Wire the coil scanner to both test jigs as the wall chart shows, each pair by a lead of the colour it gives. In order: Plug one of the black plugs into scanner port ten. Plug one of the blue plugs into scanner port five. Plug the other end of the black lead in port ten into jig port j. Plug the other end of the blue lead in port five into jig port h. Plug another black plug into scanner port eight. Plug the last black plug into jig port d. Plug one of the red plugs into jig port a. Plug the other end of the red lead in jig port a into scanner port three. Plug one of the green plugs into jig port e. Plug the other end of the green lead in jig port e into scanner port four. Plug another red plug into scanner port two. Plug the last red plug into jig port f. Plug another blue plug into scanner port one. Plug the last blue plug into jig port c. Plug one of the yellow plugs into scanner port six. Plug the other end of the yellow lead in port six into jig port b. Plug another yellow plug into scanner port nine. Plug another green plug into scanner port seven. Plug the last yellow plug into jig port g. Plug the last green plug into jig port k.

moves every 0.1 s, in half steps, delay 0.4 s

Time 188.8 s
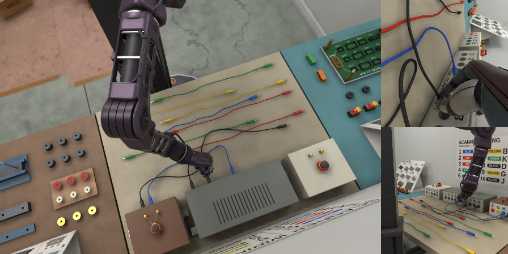C569 R501731294520579442595499531000t512532605i513547606m505537555r492535549l482534544e458629306

Rm500500501
R502494504
R501484506r500499501
R498472514500496500500
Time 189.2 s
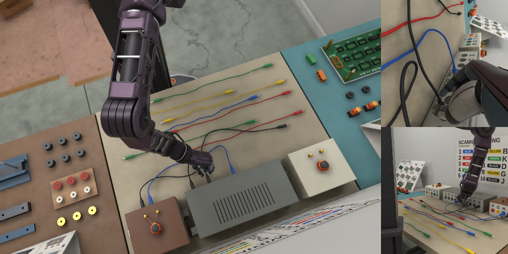C569 R501731295520579442595500531008t512525604i513554605m505537562r492535553l482533548e458629306

R495464522500488500500
R493458532500480500500
R493454541500472500500
R494456543500466500500
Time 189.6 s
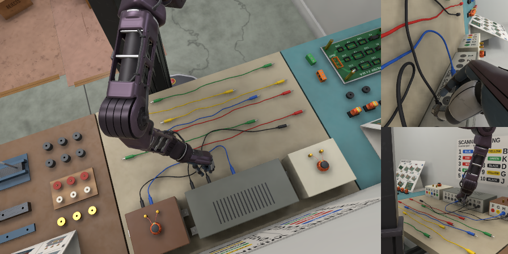C569 R501729296520579442595500532008t512525604i513554605m505537562r492534556l482533550e457628306

R497464541500464500500
R500476533500464500500
R503486525500464500500
R502494519500466500500
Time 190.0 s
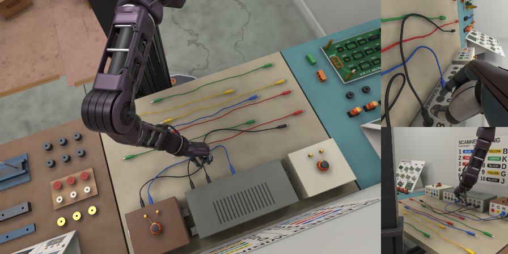C569 R499721302528579445589500545008t512525604i513554605m505537562r492533556l482533550e452621306

R501498517500470500500
R504498514500474500500
R503498512502478499500
R502500510500484500500
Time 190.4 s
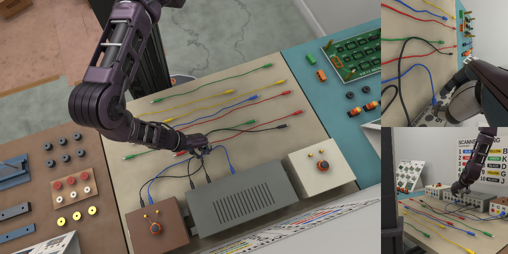C569 R499716308540579453576500565008t512525604i513554605m505537562r492533556l482533550e448616307

R502500508500488500500
R503498505500492500500
R502498504
hold
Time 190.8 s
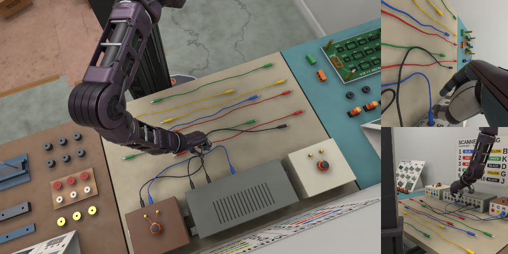C569 R499716310547579461564499577008t512525604i513554605m505537562r492533556l482533550e448616307

hold
B502501504
B507503516
B515507534
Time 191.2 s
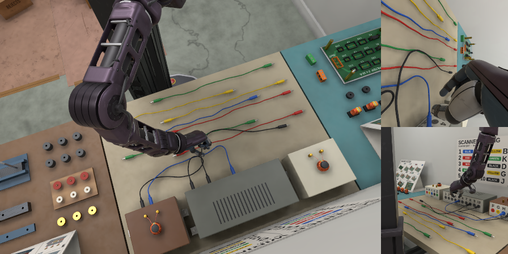C569 R500716311549579463561499580008t512525604i513554605m505537562r492533556l482533550e448616307

B522511551
B528513563
B531515569
B531515569
B528514564
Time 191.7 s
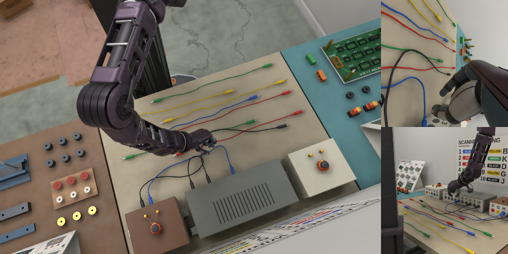C569 R506716313551579465557499582008t512525604i513554605m505537562r492533556l482533550e456616307

B524511555
B517508540
B509505522
hold
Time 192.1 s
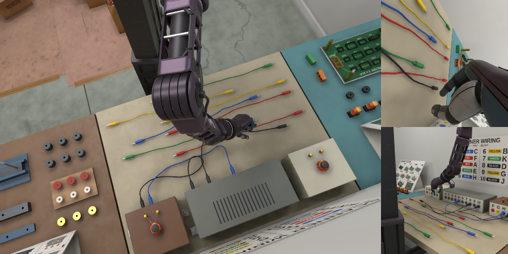C569 R541716328556579475541499591008t512525604i513554605m505537562r492533556l482533550e491616312

hold
hold
hold
hold
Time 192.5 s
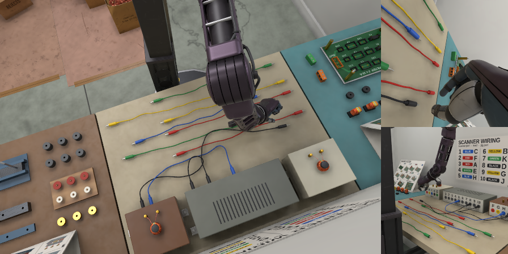C569 R561716340558579482529500596008t512525604i513554605m505537562r492533556l482533550e513616318

hold
hold
hold
hold
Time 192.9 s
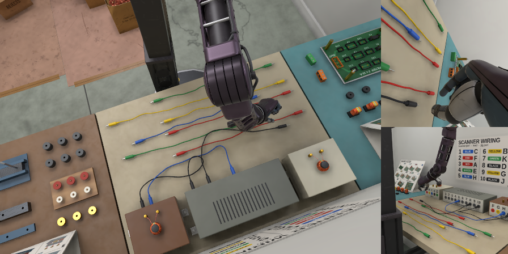C569 R559716340559579482529499596008t512525604i513554605m505537562r492533556l482533550e513616318

Rt500496501i500506501
Rt500485502i499518502
Rt500473501i499526501
Rt500470498i500526498
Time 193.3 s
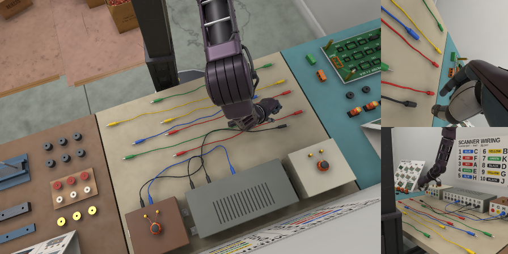C569 R560716340559579482529499596008t512525604i513554605m505537562r492533556l482533550e513616318

Rt500477497i501519497
hold
hold
hold
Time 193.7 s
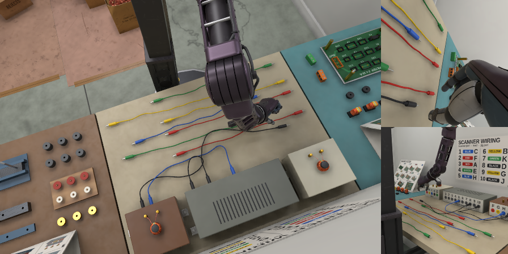C569 R560716340559579482529499596029t512512606i512570607m505537562r492533556l482533550e513616318

R504502503500496500500t501506501i500494500
R507506501500492500500t501511499i500485494
R513512500500488500500t500514494i500484489
R517516499499482498500t500513488i500487488
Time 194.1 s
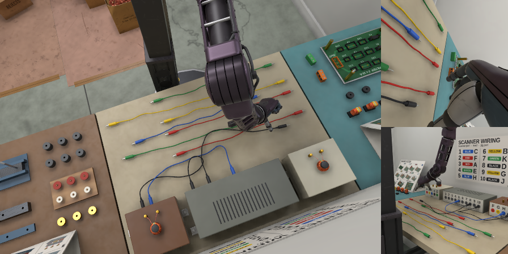C569 R560716340559579482529499596060t512490603i513588604m505537562r492533556l482533550e513616318

R522522499499476498500t500510488i501490492
R524526500499472498500t501511492i501490497
R526528499500470500500t501511496i501491499
R528528498500470500500t500510499i500495500
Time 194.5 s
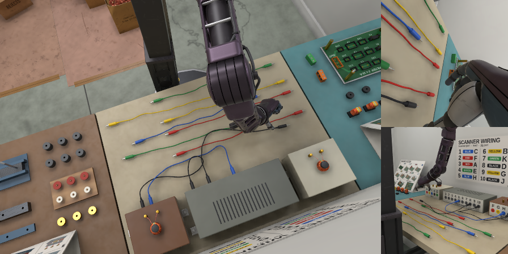C569 R561717340560579485525499597042t513500603i513574599m505537562r492533556l482533550e514617318

R528528498499468498500t501509499i501495500
R525530497499470498500t500503500i500499500
R523532498498472496500t500498499i501497499m500500499r500500499l500500499
R522536499500478496500t500499500i500498500m499500500r500501500l501500500
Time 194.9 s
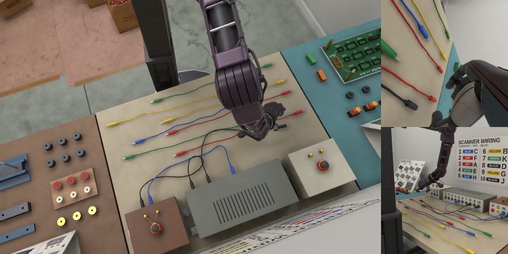C569 R565722340562578496508499600023t514514591i514562592m505537562r492533556l482533550e519623319

R516538501500486491500t500502500l501500500
R508538503500494491500m500500501l500500501
R504532503500498491500t500501500i500499500
R502522504501500493500t500503499i500496499m500500499r500500499l500500499
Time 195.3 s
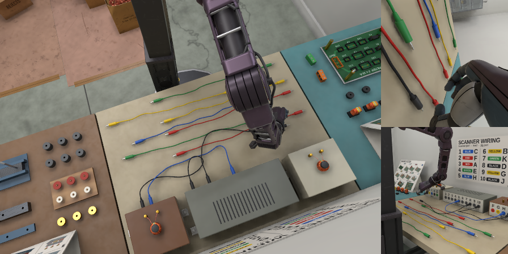C569 R570728339563577509487499599014t514520590i514558591m505537562r492533556l482533550e525631321

R501512502t500500499i500499500m500500499r500499500l500500499
R501504502t500503499i500496499r500500499
Rt500500501i500501501m500500501r500499500l500500501
Ri500501500
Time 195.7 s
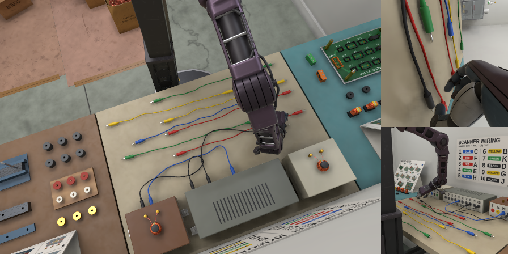C569 R572735339566574514481499598012t514522591i514556592m505536562r492534556l482533550e529640325

hold
R501500502
R501502502r500501500
R500506500
R500510500499498498500
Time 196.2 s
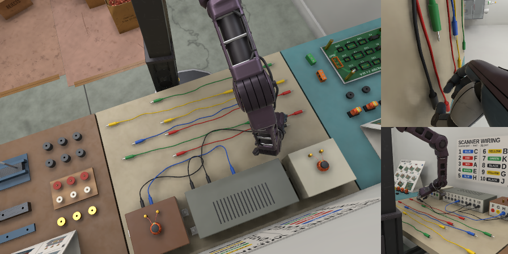C569 R573737339568572514481499598010t514523591i515555592m505536562r492533555l482533550e530642326

R500510500
R502510499
R502508499
R500506500e512508507
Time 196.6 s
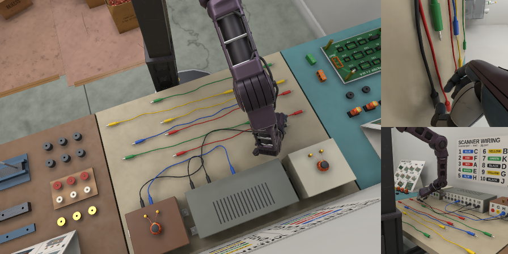C569 R573737339568572514481499598010t514523591i515555591m505536562r492534555l482533550e530643326

R498504501
hold
hold
hold
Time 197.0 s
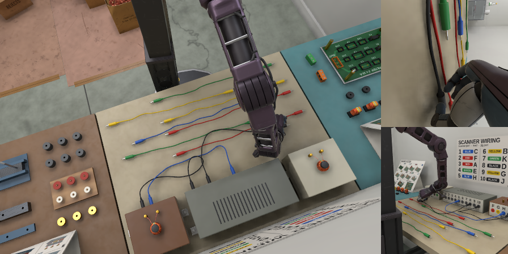C569 R573739338568572514480500598010t514523591i515555591m505536562r492534555l482533550e531645327

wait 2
R501500502
R501502502
R501504502
R499504503
hold
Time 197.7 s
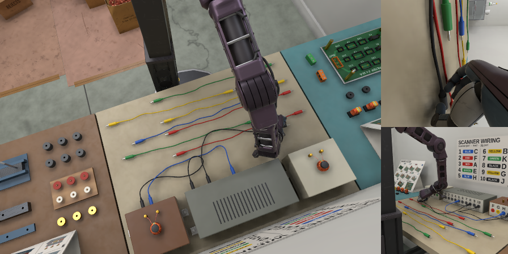C569 R573740338568572514480500598010t514523591i515555591m505536562r492534555l482533550e532646328

Rt501500500
hold
Ri500501501
hold
Rt502501500
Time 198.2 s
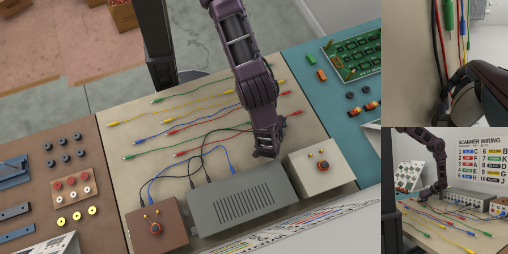C569 R573740338568572514480500598010t514523590i515555591m505536562r492534555l482533550e532646328

hold
Rt501505500i500496501
R499500503
Ri501495500
R503502501498500501500i501494500
R502502499t500501500
R502500499t500501500i501494500
Rt500497500i500499500
Rt500500499i500497498m500500499l500500499
